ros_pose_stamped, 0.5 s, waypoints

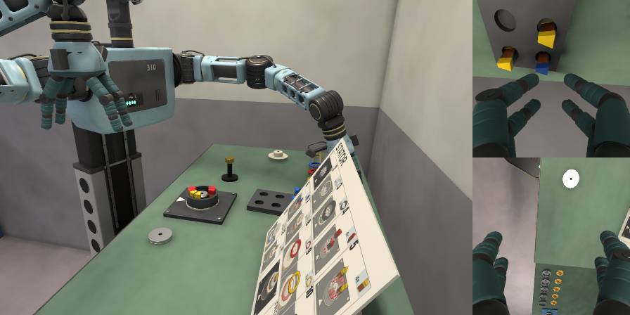R 341 -304 321, 0 0 -100, 88 47 0, 112, tips 19 -66 131, 19 66 131, -19 66 131, -19 -66 131. L 692 228 97, 37 17 -92, -42 91 0, 28, tips 19 22 131, 19 -22 131, -19 -22 131, -19 22 131. Base. Camera 867 -594 451, -53 77 -35, 82 57 0
right_pose: {position: {x: 0.3411, y: -0.3043, z: 0.3208}, orientation: {x: 0.515, y: 0.857, z: 0.000, w: 0.000}}
right_gripper: {position: 0.1117}
right_thumb: {thumb_x: 0.0186, thumb_y: -0.0659, thumb_z: 0.1311}
right_index: {index_x: 0.0186, index_y: 0.0658, index_z: 0.1312}
right_middle: {middle_x: -0.0186, middle_y: 0.0658, middle_z: 0.1312}
right_ring: {ring_x: -0.0186, ring_y: -0.0658, ring_z: 0.1312}
left_pose: {position: {x: 0.6916, y: 0.2284, z: 0.0974}, orientation: {x: -0.211, y: 0.956, z: 0.043, w: 0.201}}
left_gripper: {position: 0.0283}
left_thumb: {thumb_x: 0.0191, thumb_y: 0.0223, thumb_z: 0.1310}
left_index: {index_x: 0.0186, index_y: -0.0221, index_z: 0.1313}
left_middle: {middle_x: -0.0186, middle_y: -0.0217, middle_z: 0.1314}
left_ring: {ring_x: -0.0186, ring_y: 0.0217, ring_z: 0.1310}
base: {forward: 0.0000, left: 0.0000, turn_left: 0.000}

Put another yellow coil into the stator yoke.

right_pose: {position: {x: 0.3413, y: -0.3058, z: 0.3202}, orientation: {x: 0.515, y: 0.857, z: 0.000, w: 0.001}}
right_thumb: {thumb_x: 0.0186, thumb_y: -0.0658, thumb_z: 0.1312}
right_index: {index_x: 0.0186, index_y: 0.0657, index_z: 0.1312}
right_middle: {middle_x: -0.0186, middle_y: 0.0657, middle_z: 0.1312}
right_ring: {ring_x: -0.0186, ring_y: -0.0657, ring_z: 0.1312}
left_pose: {position: {x: 0.6918, y: 0.2264, z: 0.0975}, orientation: {x: -0.211, y: 0.955, z: 0.042, w: 0.202}}
left_gripper: {position: 0.0284}
left_index: {index_x: 0.0186, index_y: -0.0223, index_z: 0.1312}
left_middle: {middle_x: -0.0186, middle_y: -0.0207, middle_z: 0.1307}
left_ring: {ring_x: -0.0186, ring_y: 0.0216, ring_z: 0.1311}
base: {forward: 0.0035, left: 0.0181, turn_left: -0.057}
